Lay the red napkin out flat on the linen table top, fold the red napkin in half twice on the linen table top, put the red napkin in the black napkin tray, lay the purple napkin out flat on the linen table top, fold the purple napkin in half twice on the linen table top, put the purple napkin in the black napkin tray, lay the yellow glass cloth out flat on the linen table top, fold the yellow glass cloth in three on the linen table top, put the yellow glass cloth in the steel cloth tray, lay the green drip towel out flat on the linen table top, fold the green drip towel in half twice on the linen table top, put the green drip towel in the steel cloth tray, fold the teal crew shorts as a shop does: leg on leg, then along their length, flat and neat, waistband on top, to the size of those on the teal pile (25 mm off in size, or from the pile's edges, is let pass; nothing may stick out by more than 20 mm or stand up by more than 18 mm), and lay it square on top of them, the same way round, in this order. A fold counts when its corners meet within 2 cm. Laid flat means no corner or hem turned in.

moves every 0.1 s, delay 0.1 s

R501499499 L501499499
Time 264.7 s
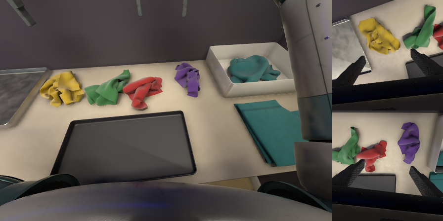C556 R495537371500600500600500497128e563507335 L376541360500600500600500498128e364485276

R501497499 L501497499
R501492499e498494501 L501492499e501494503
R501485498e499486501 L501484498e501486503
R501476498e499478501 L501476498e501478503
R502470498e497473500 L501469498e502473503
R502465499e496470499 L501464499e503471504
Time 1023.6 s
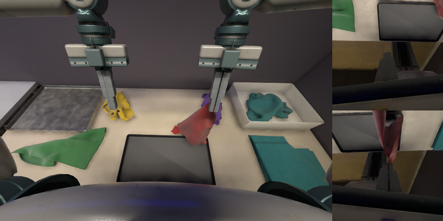C556 R535578305499590457598492481003e619510316 L457578307499590457599507513000e375519319

hold
L500499499
hold
hold
hold
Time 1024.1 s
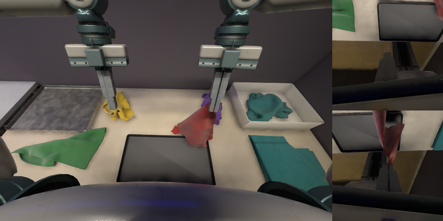C556 R535578305499590457598492481003e619510316 L457578307499590457599507513000e375519319

hold
hold
hold
hold
hold
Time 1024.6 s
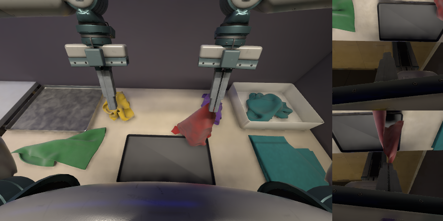C556 R535578305499590457598492481003e619510316 L457578307499590457599507513000e375519319

hold
hold
hold
hold
hold
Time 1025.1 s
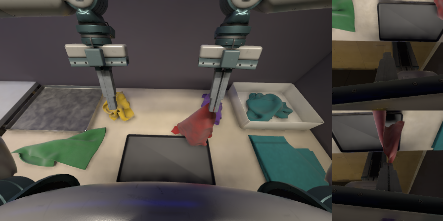C556 R535578305499590457598492481003e619510316 L457578307499590457599507513000e375519319

hold
hold
hold
hold
hold
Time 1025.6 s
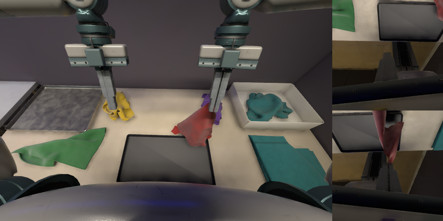C556 R535578305499590457598492481003e619510316 L457578307499590457599507513000e375519319

hold
hold
hold
hold
hold
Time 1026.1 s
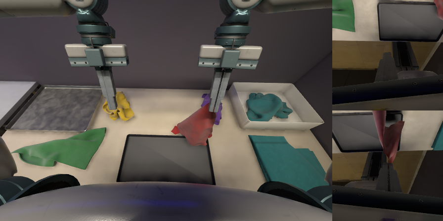C556 R535578305499590457598492481003e619510316 L457578307499590457599507513000e375519319

hold
hold
hold
hold
hold
R498490503501503500500 L491501502501501500507
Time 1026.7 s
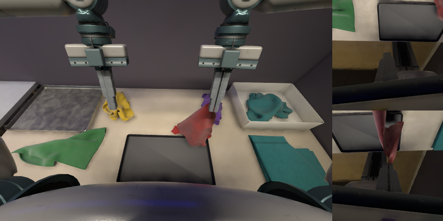C556 R535578305499590457598492481003e619510316 L457578307499590457599507513000e375519319

R495479508501508501500 L480503507503503499513
R491464516501514502500 L465506513505505498500
R486454522501518503500e502482488 L454509517507507497509e465515472
R483450527501521504500 L449511519508508497500
R480452529501522504500 L449511519509508497508
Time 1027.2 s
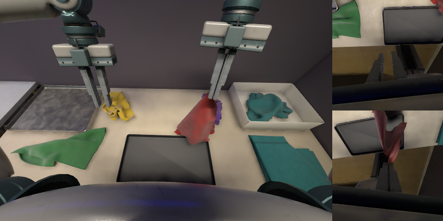C556 R532566311490591459594495466003e620506313 L446580311499593463600504507022e367522313

R479461531501523503500 L452512518509508497500
R477471533502523503500e491485498 L456513516509509498506
R475481535502523502500 L460513513509511498500
R473488537502523501500 L463513511509513498505
R470493538501523499500 L465513509509515498500
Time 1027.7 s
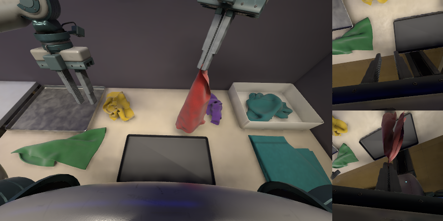C556 R523553325474591467578499438003e617499311 L427586319499597474600499494041e353530299

R468495540501524499500e473487510 L467514508508515498505
R464496541501524499500 L469515507508515499500
R462496543502524499500 L471515506508515499505
R461496543502523499500 L473515506508516498500
R460497544502523499500e460488512 L476515506508516498505
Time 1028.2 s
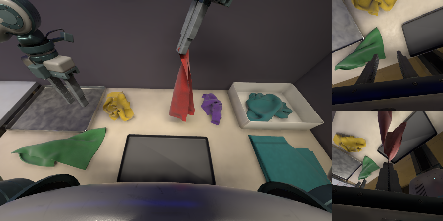C556 R508551342467592477553498415003e606494315 L413593322498599486596498473051e345537287

R460497543502524499500 L478515506508516498500
R460498543502524499500 L481515506508515498504
R461498542502523499500 L484515506507515498500
R462499541502522498500 L487515506506514499500
R463500540502519498500 L489513506505513499500
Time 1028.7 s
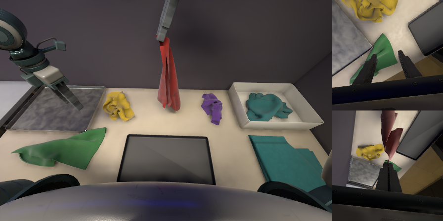C556 R491550360464593490522499403003e590489319 L405599325500600496588499452060e339543276

R465501537502516497500e446498510 L491512506503511500500
R465502536501514496500 L492511505502510500500e498503494
R465502535501513496500 L493511505501509500500
R465504534501513496500 L494511505500509500500
R466505533501513496500 L495513506500510500500
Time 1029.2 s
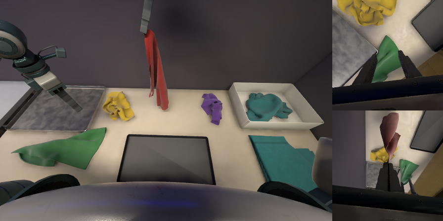C556 R476551376467595498500498400003e568488323 L401605328500600500579500438060e338545272

R470507530501515495500 L496515507500511500500
R477510525501516495500 L498517509500513500500
R495517515501512497500 L504517510501514500500
R514524506501507500500 L511516510501513500500
R530529500501503502500 L518514509501511500500
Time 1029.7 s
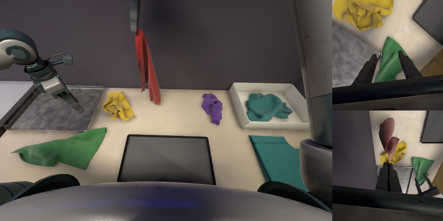C556 R467556387474596504481499402003e549493326 L400612331500600499567499426060e339547273

R538531498501501503500 L522512508500509500500
R540532497501500503500e541506504 L522511506500508500500
R538533497 L522511506500508500500
R537533496 L523513506501509500500
R537534496500500501500 L524514507501509500500
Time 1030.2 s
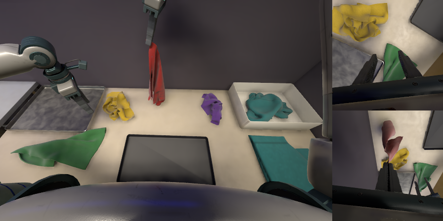C556 R481569387471595506480500402003e564494327 L408617335500600499557499418060e341548281

R538534496 L526515509500509500500e513501528
R539535496 L528515510500509500500
R538535495 L530515510500509500500
R537537495 L531515510501509500500
R536536495 L532515509501509500500
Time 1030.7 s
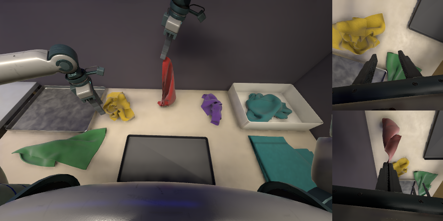C556 R496585385470595506479500402003e579499328 L418625339500600499545499411060e347550292

R536535495 L532514510500509500500
R537535495e525517499 L534513509500509500500
R537534495 L535511510500509499500e525504532
R538534496500500499500 L536509510501509499500
R538533496500500498500e525522501 L536507510501508500500
